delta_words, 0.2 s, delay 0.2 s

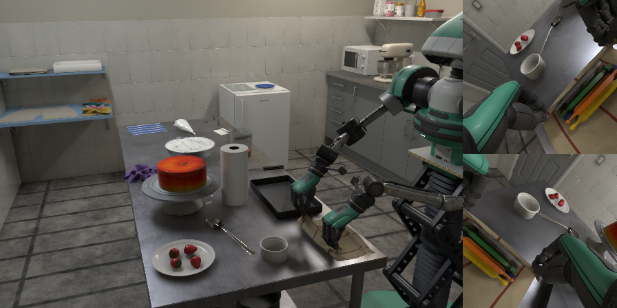R 251 688 1297, 0 100 0, -89 0 -46, 0, tips 15 44 124, 22 53 126, 2 47 125, -12 47 122, -28 49 109. L 312 700 1111, 0 100 0, 100 0 7, 0, tips 14 -41 125, 22 -50 126, 2 -49 125, -12 -47 122, -28 -49 110. Base. Camera 1594, 0 34 94, 100 1 0

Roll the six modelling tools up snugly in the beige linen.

R right 1 up 6 near 1 tipaway 0t504532482i497479490m503491495r500501500l500500500 L right 1 up 7 away 1 tipaway 0t506464482i496520490m502508496r500500500l500500500 B500500500
